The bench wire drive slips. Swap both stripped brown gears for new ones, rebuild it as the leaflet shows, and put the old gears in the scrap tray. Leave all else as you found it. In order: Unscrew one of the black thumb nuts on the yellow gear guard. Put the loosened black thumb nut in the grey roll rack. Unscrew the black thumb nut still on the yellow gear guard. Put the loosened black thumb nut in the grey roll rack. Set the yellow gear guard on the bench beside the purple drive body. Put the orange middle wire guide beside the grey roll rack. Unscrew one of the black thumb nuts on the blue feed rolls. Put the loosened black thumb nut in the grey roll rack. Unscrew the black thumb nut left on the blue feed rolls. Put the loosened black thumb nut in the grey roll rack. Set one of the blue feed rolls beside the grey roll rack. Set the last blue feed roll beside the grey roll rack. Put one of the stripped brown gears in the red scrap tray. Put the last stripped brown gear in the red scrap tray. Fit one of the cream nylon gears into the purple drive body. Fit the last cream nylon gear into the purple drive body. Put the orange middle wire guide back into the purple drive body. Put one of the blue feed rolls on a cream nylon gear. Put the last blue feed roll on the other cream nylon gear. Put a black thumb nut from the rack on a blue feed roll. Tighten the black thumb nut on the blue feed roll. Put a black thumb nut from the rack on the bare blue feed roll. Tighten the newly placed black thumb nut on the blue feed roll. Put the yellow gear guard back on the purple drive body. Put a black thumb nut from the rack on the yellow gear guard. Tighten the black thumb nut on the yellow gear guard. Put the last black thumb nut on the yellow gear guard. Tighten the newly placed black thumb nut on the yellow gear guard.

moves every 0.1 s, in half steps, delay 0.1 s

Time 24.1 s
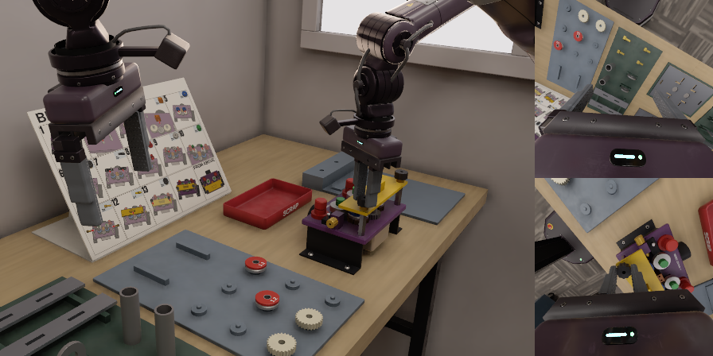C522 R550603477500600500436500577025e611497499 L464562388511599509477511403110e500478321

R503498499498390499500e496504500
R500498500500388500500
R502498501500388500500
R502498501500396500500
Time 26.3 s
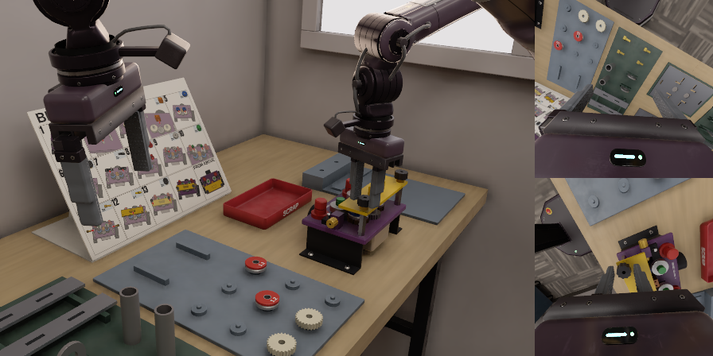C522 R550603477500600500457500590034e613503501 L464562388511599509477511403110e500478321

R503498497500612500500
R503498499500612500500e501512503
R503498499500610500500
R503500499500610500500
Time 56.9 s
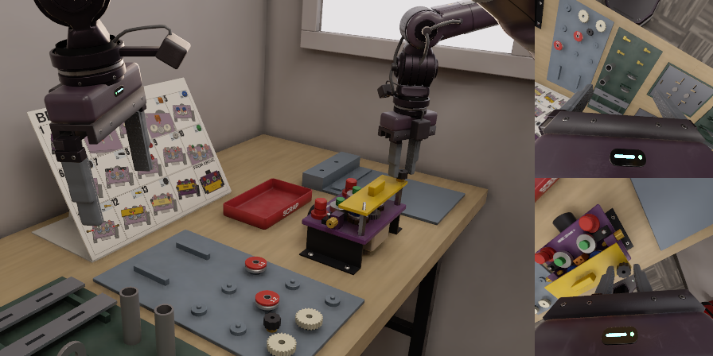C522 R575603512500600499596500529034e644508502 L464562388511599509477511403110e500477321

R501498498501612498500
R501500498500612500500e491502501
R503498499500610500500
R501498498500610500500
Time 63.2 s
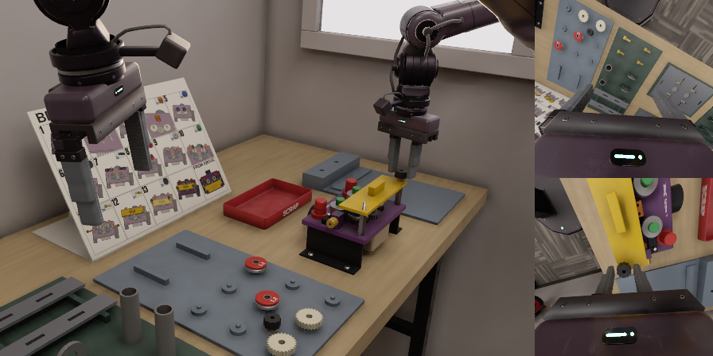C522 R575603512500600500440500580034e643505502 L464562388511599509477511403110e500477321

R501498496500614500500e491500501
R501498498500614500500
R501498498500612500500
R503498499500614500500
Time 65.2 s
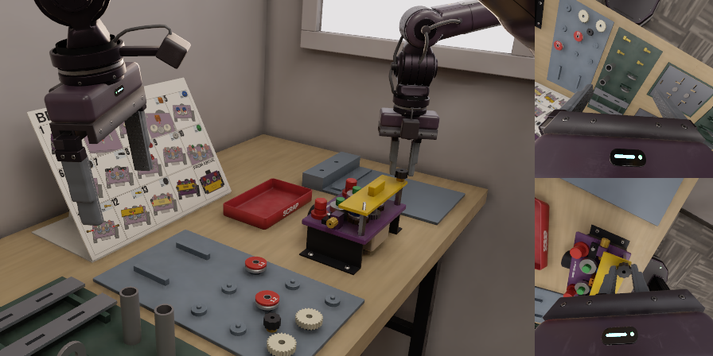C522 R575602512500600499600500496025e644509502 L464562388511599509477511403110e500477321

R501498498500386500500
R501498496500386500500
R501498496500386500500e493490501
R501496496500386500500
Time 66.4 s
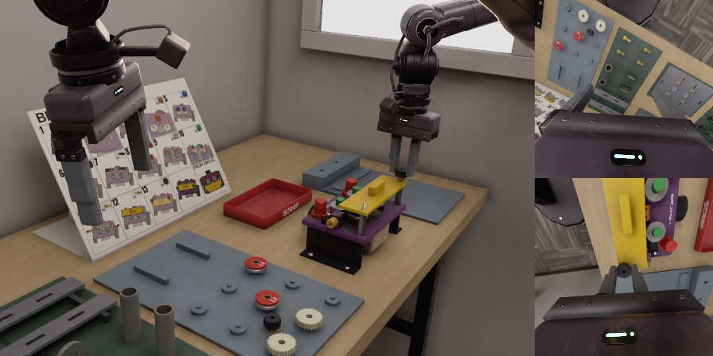C522 R575602512500600500415500553025e643504502 L464562388511599509477511403110e500477321

hold
hold
hold
R503486499
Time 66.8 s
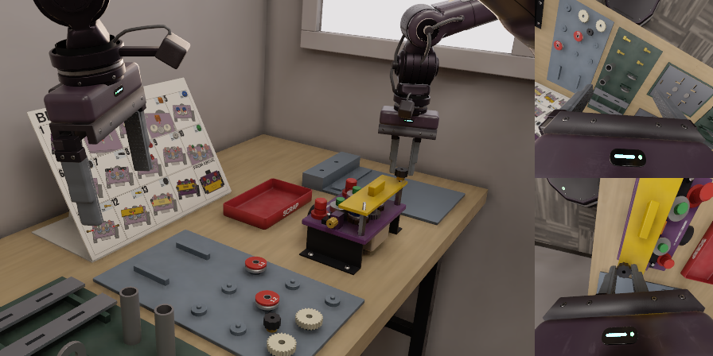C522 R575602512500600500404500527025e643503502 L464562388511599509477511403110e500477321

R499474497
R486472477500510500500
R469478453501520498500
R445484428501534498500
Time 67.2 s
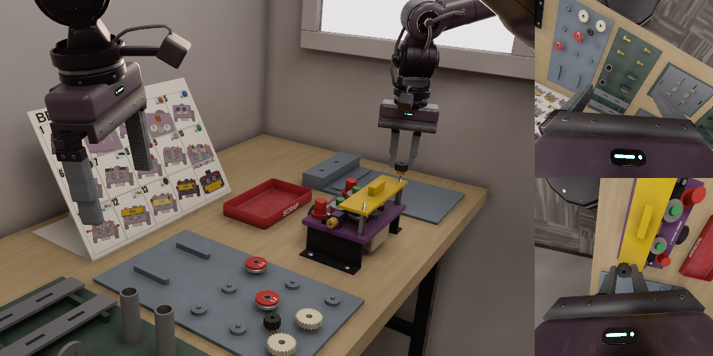C522 R574598510499600500405500530025e643502501 L464562388511599509477511403110e500477321

R428490406500550500500
R423492396500566500500e409486500
R424494394499580502500
R424498399499590502500
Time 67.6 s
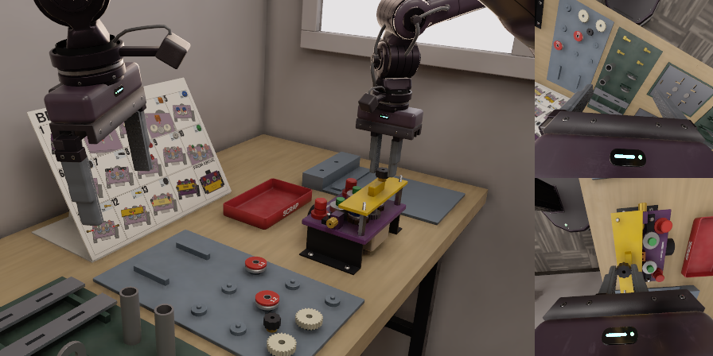C522 R557595489501600501427500569025e621499502 L464562388511599509477511403110e500477321

R425502401500594500500
R422508400500598500500
R419514396499600502500e385522458
R421526395499592502500e388510447
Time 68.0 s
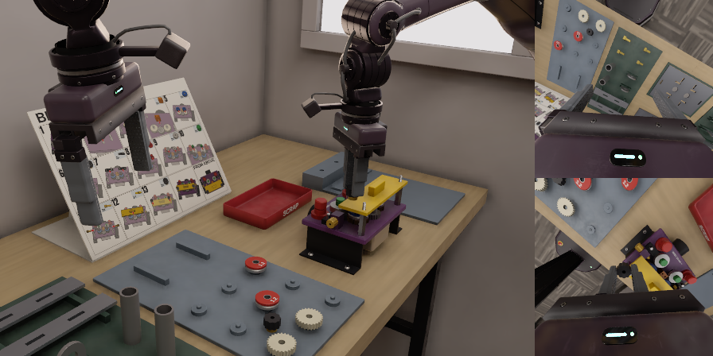C522 R541596469501600500482500598025e604502498 L464562388511599509477511403110e500477321

R426538399501580503500e393528438
R441562416502564501500e414558446
R458588438499548502500
R475602466499532502500
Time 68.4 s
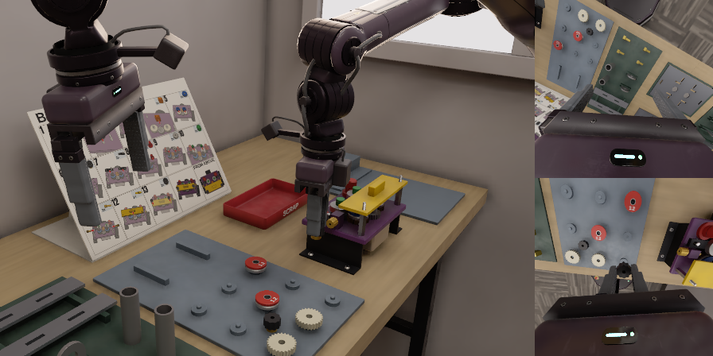C522 R524605447501600500542499591025e581509486 L463562388511599509477512403110e500477321

R489604489499520502500
R498582499
R503552503
R503526503
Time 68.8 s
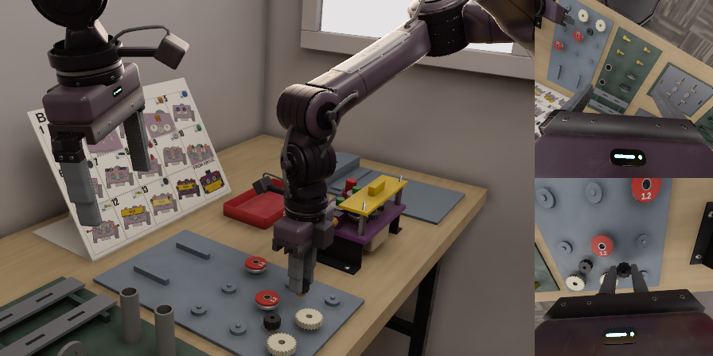C522 R520628442501600499557500582025e575525478 L464562388511599509477511403110e500477321

R504514501
R504508501
R504506501
hold
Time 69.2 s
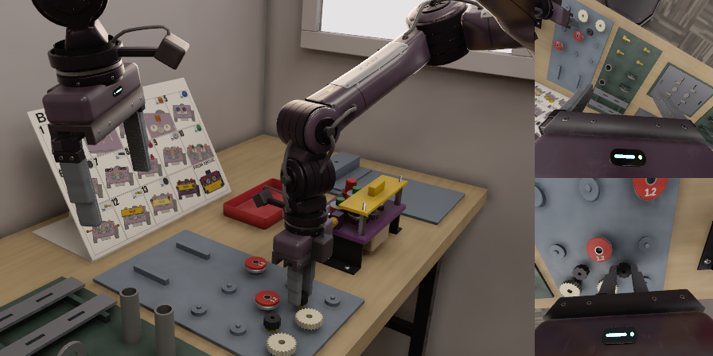C522 R520632442500600500557500582025e574526478 L464562388511599509477512403110e500477321

hold
hold
R502498501
hold
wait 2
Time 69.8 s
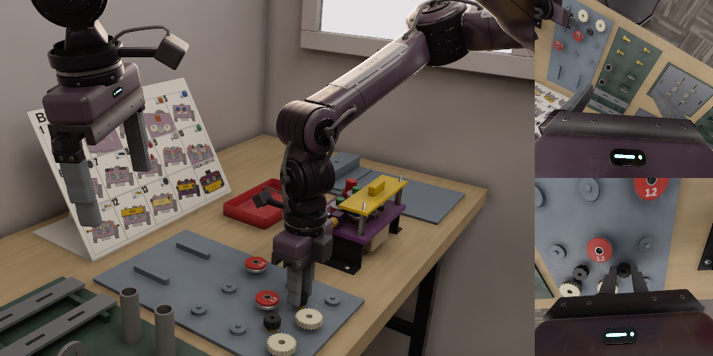C522 R520632442500600500557500582025e574526477 L463562388511599509477512403110e500477321

R504498501500500500515
R504498501500500500509
hold
hold
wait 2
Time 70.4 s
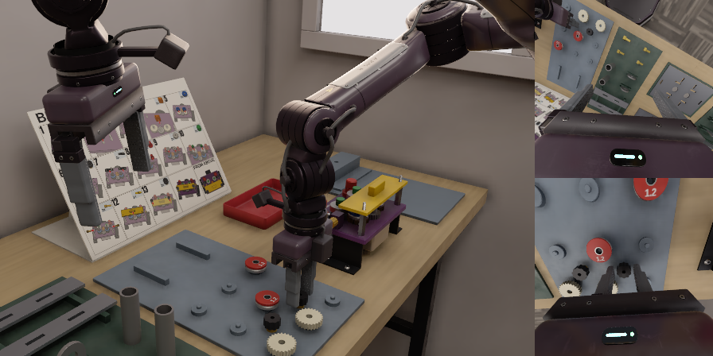C522 R520632442500600500557500582034e574526477 L464562388511599509477512403110e500477321

hold
R504488500
R506472500
R507444503502506501500
R510418508500512500500
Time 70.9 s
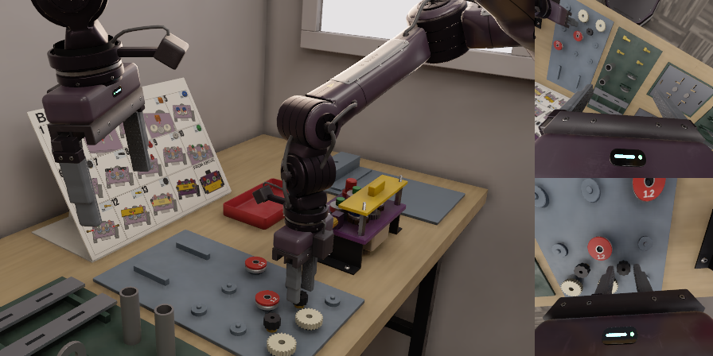C522 R520629442500600500557500582034e575524478 L463562388511599509477512403110e500477321

R517400522500524500500
R531396540500540500500e535428537 Le498500510
R548410564500558500500e552406542
R565430586498574499500e574422547
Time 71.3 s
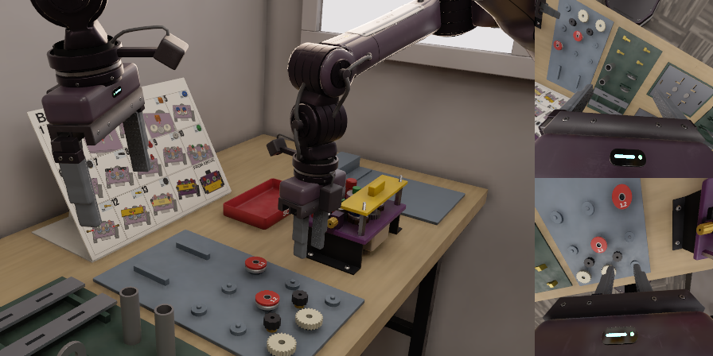C522 R524608447500600500572500570034e581512486 L463562388511599509477512403110e500477321

R573454598499586497500e590462551
R573478602499594497500e589476542
R575494603500594500500e590488534
R577498599500590500500e597506532
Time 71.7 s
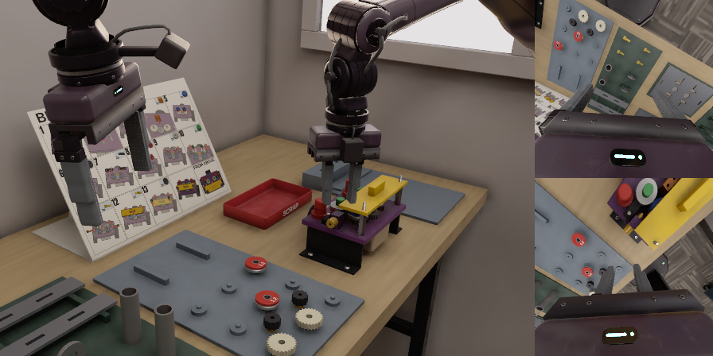C522 R538597468500600500599500513034e601500497 L464562388511599509477512403110e500477321

R576500595501578498500e592512524
R572498589501562498500e578512514
R556496570500544500500e562510507
R536498549500526500500
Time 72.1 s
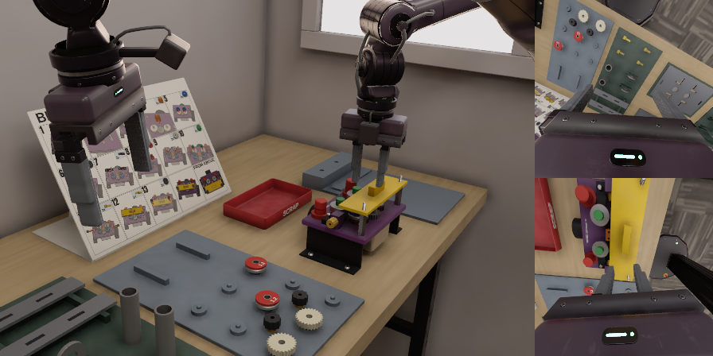C522 R554597489500600500589500454034e623502502 L464562388511599509477511403110e500477321

R519502527501514498500
R507504509
R503506499
hold
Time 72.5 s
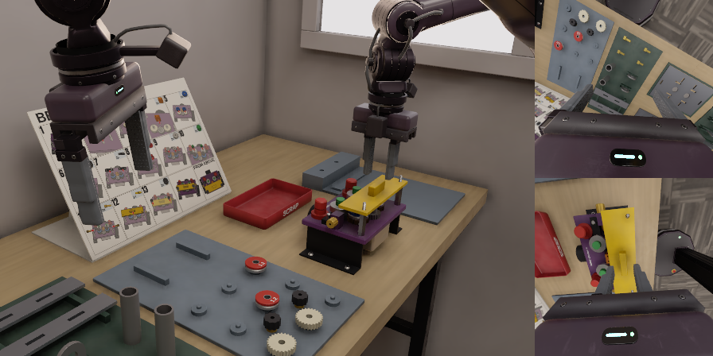C522 R559598497500600499582499442034e629503503 L464562388511599509477511403110e500477321

R503500499
R503500499
hold
hold
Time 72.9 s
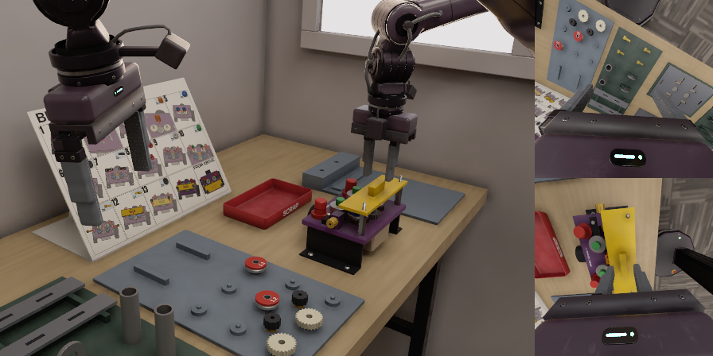C522 R560598497500600500582499443034e628503503 L464562388511599509477511403110e500477321

R501500498
R502510501
R503522503
R502528501
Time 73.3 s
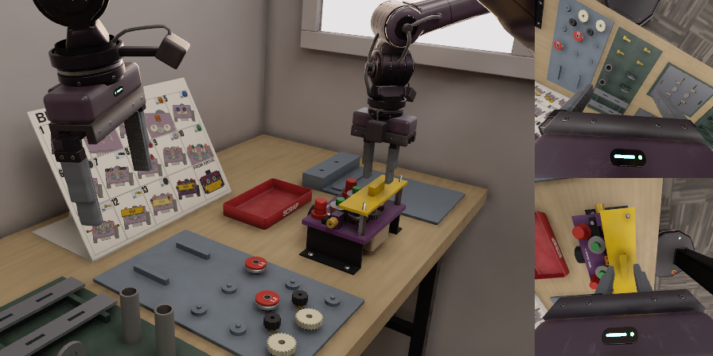C522 R560600497501600500582499443034e628504503 L464562388511599509477511403110e500477321

R503528499
R503518499
R501506498
hold
